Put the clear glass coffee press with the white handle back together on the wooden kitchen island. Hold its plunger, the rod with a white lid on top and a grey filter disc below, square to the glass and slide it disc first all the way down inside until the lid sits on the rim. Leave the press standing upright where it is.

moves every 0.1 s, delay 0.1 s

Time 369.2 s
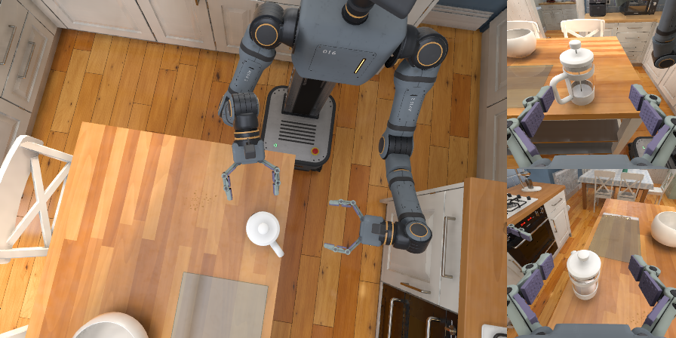C579 R501705270510535407401500489106e484761352 L552727253405525516516500599106e616751316

hold
hold
hold
hold
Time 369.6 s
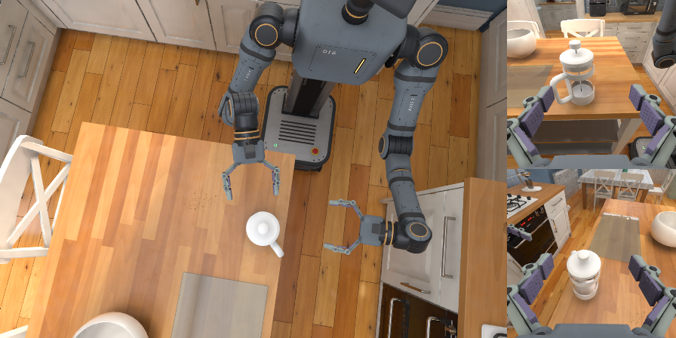C579 R501706270510535407401500489106e484761352 L552727253405525516516500599106e616751316

hold
hold
hold
hold
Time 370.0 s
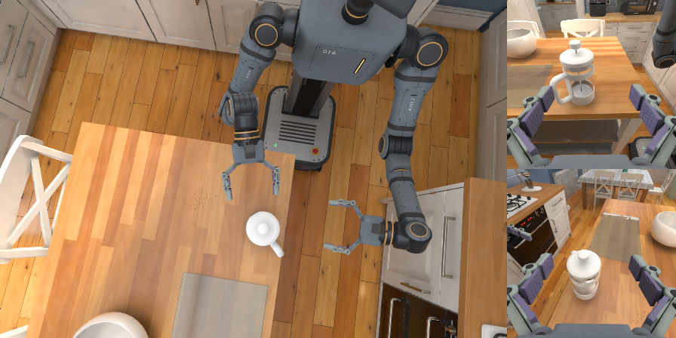C579 R501706270510535407401500489106e484761352 L552727253405525516516500599106e616751316

hold
hold
hold
hold
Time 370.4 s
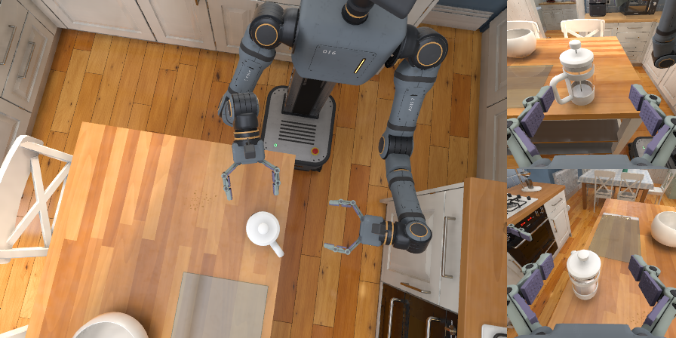C579 R501706270510535407401500489106e484761352 L552727253405525516516500599106e616751316

hold
hold
hold
hold
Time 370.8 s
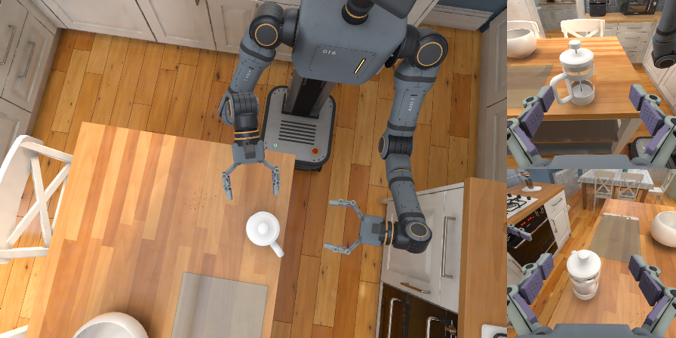C579 R501706270510535407401500489106e484761352 L552727253405525516516500599106e616751316

done
